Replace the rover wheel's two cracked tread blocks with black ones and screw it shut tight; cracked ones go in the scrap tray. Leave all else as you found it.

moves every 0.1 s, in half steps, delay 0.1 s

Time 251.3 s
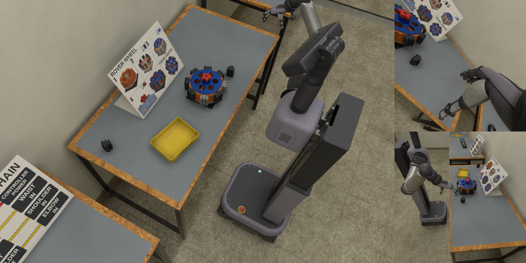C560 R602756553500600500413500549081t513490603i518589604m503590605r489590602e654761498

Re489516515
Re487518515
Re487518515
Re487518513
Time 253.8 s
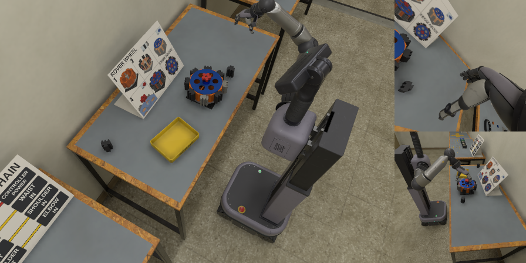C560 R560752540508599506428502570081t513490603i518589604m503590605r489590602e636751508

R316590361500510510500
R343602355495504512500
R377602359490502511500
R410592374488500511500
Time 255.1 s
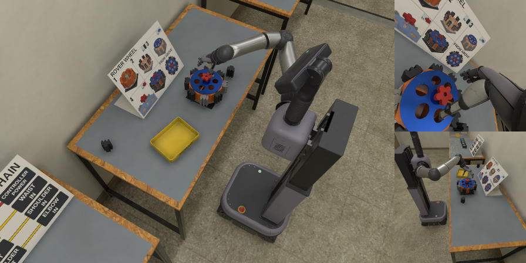C560 R518780499500600500432500574081t513490603i518589604m503590605r489590602e605742509

R501498498
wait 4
Rr500495501
Ri501500500m501500500r500472498
Ri502500500m502500500r501448478
Rr502454460
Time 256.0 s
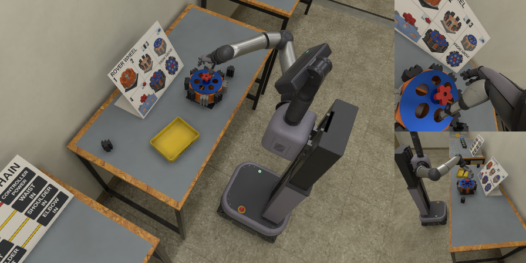C560 R518780499500600500432500574081t513490603i518589604m504590605r490571602e605742509

Rr501475459
Rr501494477
hold
Rr500500496
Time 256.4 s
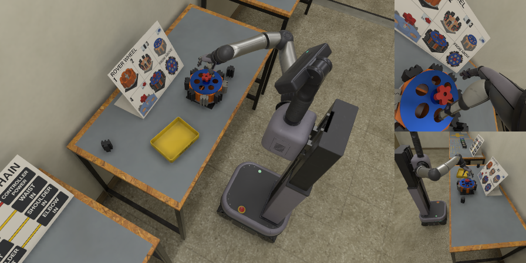C560 R518780499500600500432500574081t513489603i520589604m505590605r491534559e605742509

R501506498t500507501i500490501m500492500
R501520498t500512501i500486501m500488500
R502536500t500512501m500488500r500500499
R502548500500502500500t500505500i500496500m500495500
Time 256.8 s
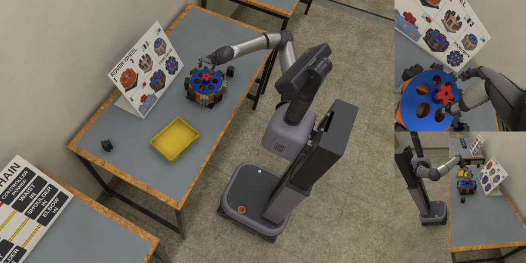C560 R518782499500600500432500574068t513498605i520577605m505580605r491534556e605743509

R502548500t500502500
R501542498t500507500i500496500m500497500r500500499
R501530498t500503500i500499500
Rt500506500i500498500m500496500
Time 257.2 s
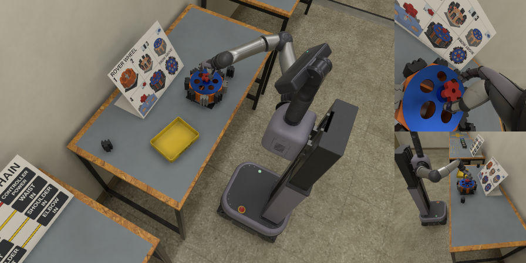C560 R519791499500600500433500574057t513505605i520574605m505576605r491534555e606745510

R500504498t500499500i500501500m500499500
hold
Rm500501500r500500501
hold
Rt500507500i500493500m500492500
Rt500512500i500489500m500488500
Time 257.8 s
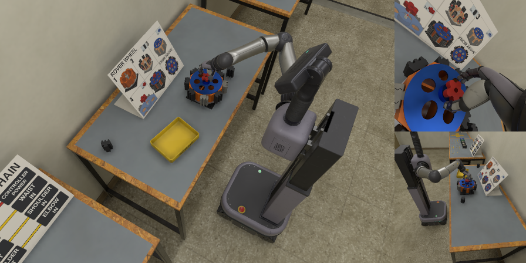C560 R519792499500600500433500574057t513505605i520574605m505574605r491534556e605746510

Ri500489500m500488500
Rt500510500i500488500m500491500
Rt500510500i500501500m500501500
Rt500504499i500498499m500497498r500500499
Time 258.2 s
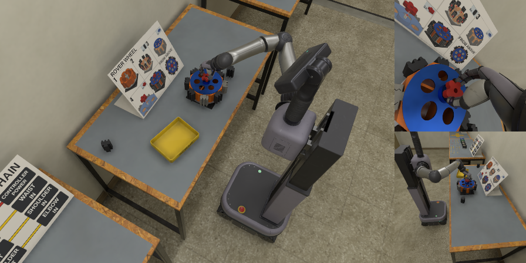C560 R518792500500600500433500574036t513516605i520563606m505565606r491534556e605746510

Rt502517495i499491497m500489496r500500498
Rt503527490i498482496m500481494r500500497
Rt504531488i498481495m500480493
Rt504532487i498481495m500480493r500500498
Rt504532488r500500498
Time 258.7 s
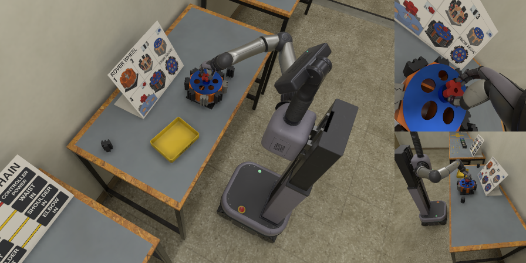C560 R519792500500600500433500574032t513519604i521563605m505564605r491534553e605746510

Rr500500498
Rr500500498
hold
Rr500501498
hold
hold
Rr500501498
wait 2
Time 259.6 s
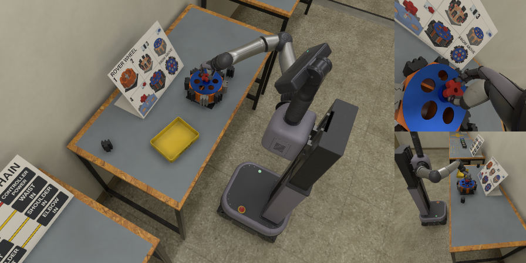C560 R519792500500600500433500574032t513519604i521562605m505564605r491535548e605746510

R499498496500484500500
R499498496500466500500
R501498496500442500500e539524509
R501498496500424500500
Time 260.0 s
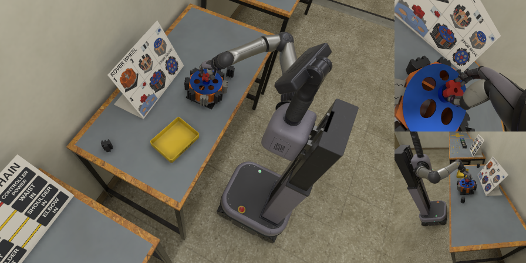C560 R519792500500600500425500566032t513519604i521562605m505564605r491536547e607746510

R501498496500412500500
R501498496500410500500
R501498496500422502500
R501498496500440502500
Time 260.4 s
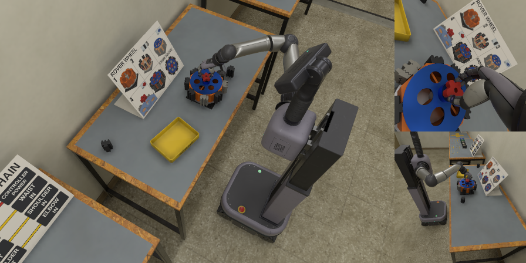C560 R518792500501600500402501521032t513519604i521562605m505564605r491536547e614750512

R501498496500464502500
hold
hold
hold
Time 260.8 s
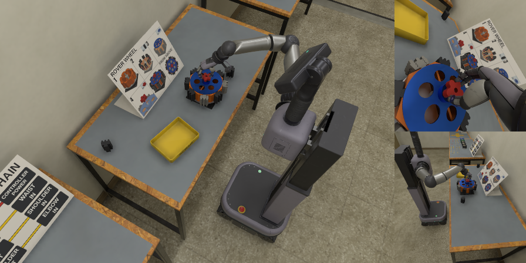C560 R518792499500600500400500500032t513519604i521562605m505563605r491536547e615752512

hold
R495498497t502517495i498490498m500490497
R489498497t499500500i500499500m500499500
R487500497t500499500i500502500m500502500
R487500497500500500500t500499500i500504500m500503500
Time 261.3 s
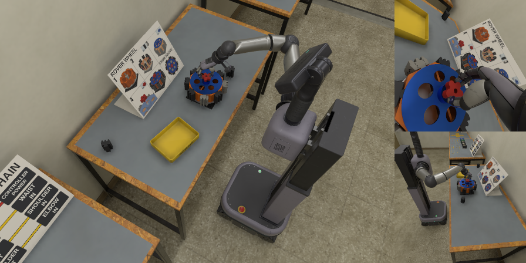C560 R518792499500600500400500500035t512515605i521562605m505563605r491536547e615752512

R487502497t501500500i500505500m500505500
R487502499t501495499i500508500m500508500r500499502
R485502508t501489499i499513500m500513500r500499504
R483502516500500500500t502490499i499509500m500509500r500499505
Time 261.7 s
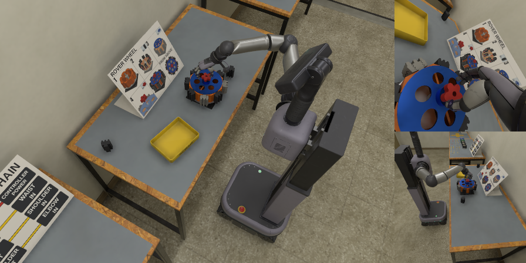C560 R516792499500600500400500499050t512507604i521569605m505570605r491535548e613751512

R477500522500498500500t501492500i499505500m500504500r500499505
R469498524r500499504
R461498518500496500500t497500500e460502497
R454498507t496503500
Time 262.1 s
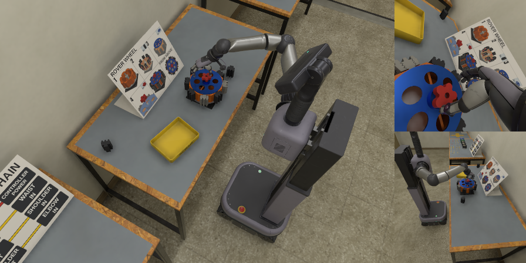C560 R512792503500600500400500498070t516495604i520577605m505577605r491534554e610751512

R454498490500496500500t496506501r500500501
R461498474t499508501
R472498461500496500500t503509501
R487498454t506509501
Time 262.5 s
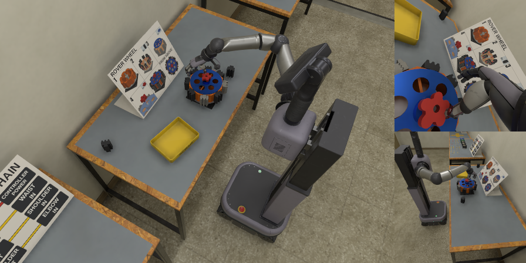C560 R505792502500600500400500496067t505497603i520577605m505577605r491533555e603750511

R503498454500498502500t509507501
R518496456500498502500t510504501
R531496468500498500500t510501501
R538498478500498500500t508497501
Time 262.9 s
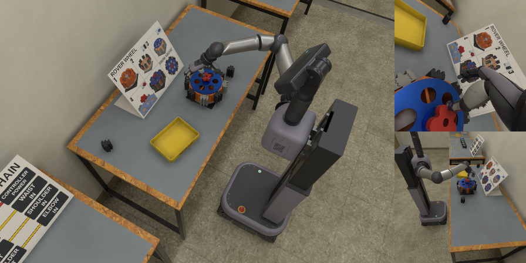C560 R505792495500600500400500494056t511508604i520577605m505577605r491534555e602749510

R540498496500498500500t505495500
R537498510500496500500t503493500
R530498524t500492500
R520498532500496500500t497491500
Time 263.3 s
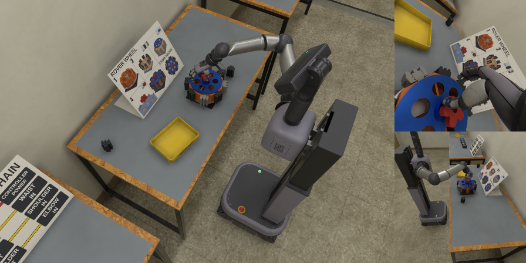C560 R512792495500600500400500492056t520508605i520577605m505577605r491534555e608750511

R503500538t495491499
R489500538500496500500t493493499e492512502
R475498531t492497499
R464498521500496500500t491502500
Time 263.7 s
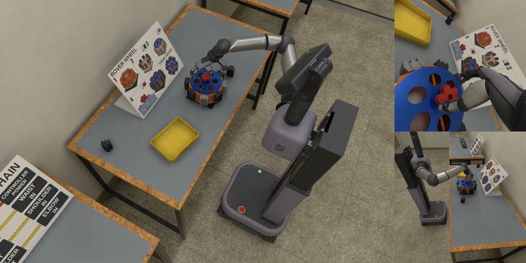C560 R513792501500600499400500490069t521495604i520577605m505577605r491534555e610751512

R458498506502496500500t490506500
R454498490t491508500
R460498473500496500500t495509500
R472496461500496500500t500508500
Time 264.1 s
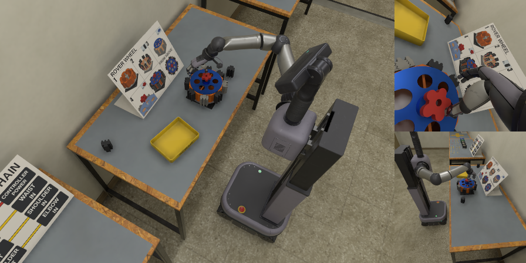C560 R507792502500600500401500488066t507498603i520577605m505577605r491534555e604751511

R489496455500496502500t503506501
R504496456t506505501
R519496458500498502500t507503501
R531498466500496500500t508500501
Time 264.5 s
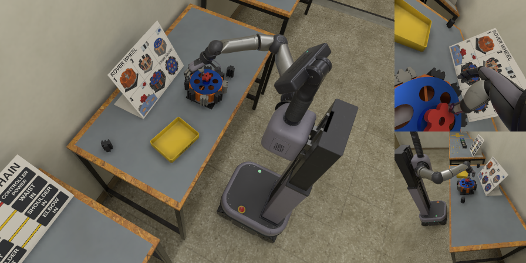C560 R505792496500600500401500486057t506507604i520577605m505577605r491534555e601750510

R538498480t509496501
R540498496t508494501
R536498514500498500500t505492500
R529498526500496500500t502491500
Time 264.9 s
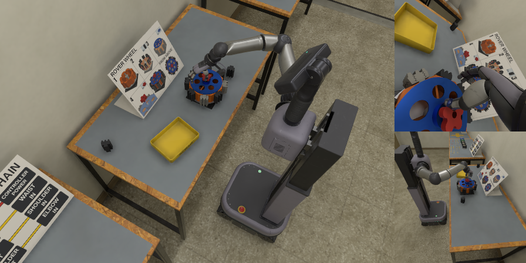C560 R511791493500600500401500484055t516509605i520577605m505577605r491534555e606750511

R517498535500496500500t499490499
R502498541500496500500t495491499
R487498538t494493499
R473498531500496500500t492497499e477506499
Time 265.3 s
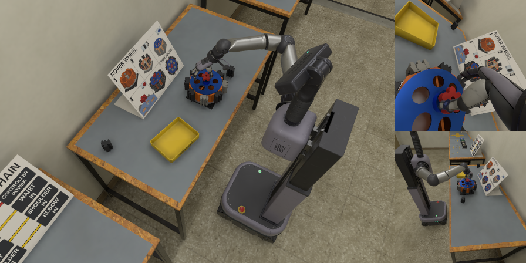C560 R513791499500600500402500482066t521498604i520577605m505577605r491534555e610751512

R463498517t491501500e467506498
R458498504500496500500t490505500
R455496486500496500500t492508500
R462496472t496509500
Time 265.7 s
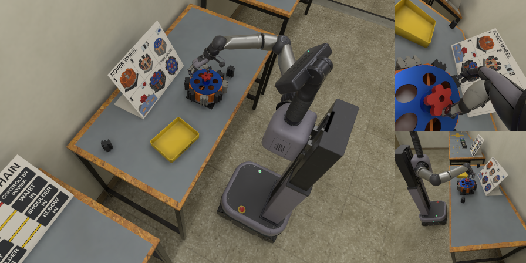C560 R508791502500600499402500480069t510495603i520577605m505577605r491534555e605752511

R476496461500496502500t500508501
R491496455t504506501
R506496455502496501500t506505501
R519498458t508503501
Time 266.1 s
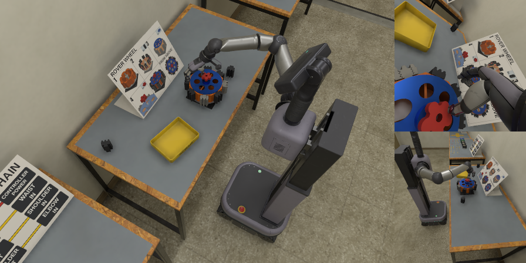C560 R505791496500600500402500478060t504504604i520577605m505577605r491534555e601751510

R532498470500496500500t510500501
R539498482t510497501
R539496501t508495501
R536498514500498500500t505493500
